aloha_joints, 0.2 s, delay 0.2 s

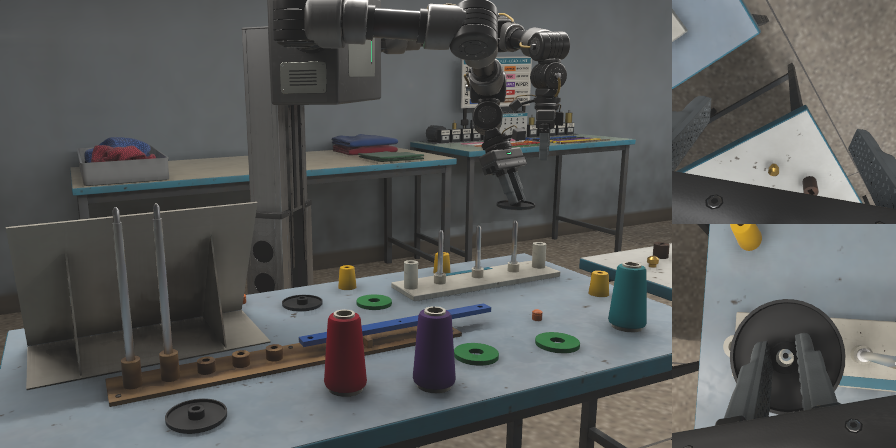R joints 88 -11 -122 85 -75 -20 41, 527 -32 198, 38 -23 -89, -51 -86 0, 20. L joints 91 30 -102 84 -78 2 144, 574 263 273, 0 0 -100, 0 100 0, 110. Torso joints 885. Camera 649 -1589 485, -34 91 -22, 94 35 -2
[1.581, 0.532, -1.788, 1.471, -1.361, 0.030, 2.513, 1.00, 1.537, -0.199, -2.138, 1.483, -1.312, -0.348, 0.715, 0.18, 0.885]

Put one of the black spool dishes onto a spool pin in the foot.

[1.581, 0.534, -1.788, 1.474, -1.360, 0.029, 2.513, 1.00, 1.482, -0.234, -2.163, 1.405, -1.283, -0.369, 0.687, 0.12, 0.885]
